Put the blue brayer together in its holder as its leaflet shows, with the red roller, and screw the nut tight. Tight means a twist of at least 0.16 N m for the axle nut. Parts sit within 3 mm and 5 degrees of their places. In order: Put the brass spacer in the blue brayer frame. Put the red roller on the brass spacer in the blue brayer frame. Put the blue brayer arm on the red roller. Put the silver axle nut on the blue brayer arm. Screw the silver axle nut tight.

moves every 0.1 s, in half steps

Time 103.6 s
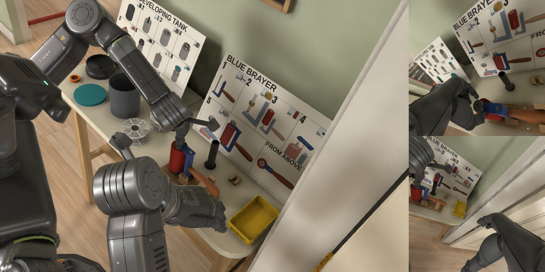C546 R513647334500600500589500545096t515488623i521606624m504606625r487607622l472604602e506642259 L511687424500600500489500401018t515476624i515430625m506456574r490460566l479461560e448619451

L494500498500414502500i500504500
L496498498500460500500t500497500i500505500
hold
L496498502498506500500t500497500i500505500
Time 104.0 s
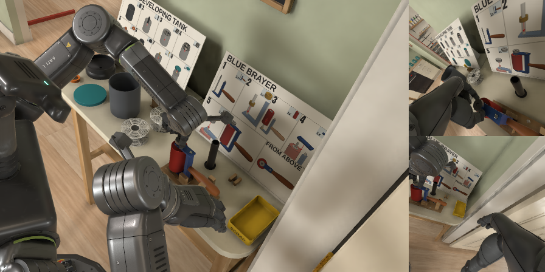C546 R513647334500600500589500545096t515488623i521606624m504606625r487607622l472604602e506641259 L511687424500600500516500401012t515473624i516434626m506456574r490460566l479461560e454620444

L496498500500542502500i500505500
L498498500500584502500t500496499i500506498
L496498500500612500500t501487496i502514495m500500497r500500497l500500498e441496569
L496498502498620500500t502479493i504521491
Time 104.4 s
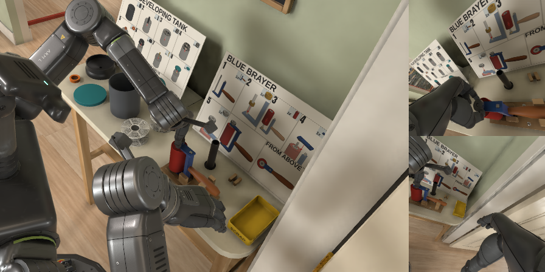C546 R513647334500600500589500545096t515488623i521606624m504606625r487607622l472604602e506641259 L511687424499600500462500408010t516472624i515436625m506456573r490460565l479461559e448620452

L496496500500622498500i504521492m500500497r500500497l501500497e426520589
L498496498500620498500t501479493m500500497r500500497
L498496498500622500500m500500497r500500497l501499497e428550589
L498496500498622500500m500500497r500500497
